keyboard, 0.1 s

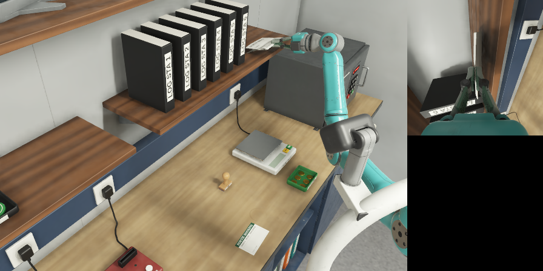R 298 623 1457, -77 25 59, 20 97 -15, 2. Camera 2029, 1 60 80, 100 -1 0

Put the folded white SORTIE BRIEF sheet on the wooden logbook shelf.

> d2 f11 s1 x1
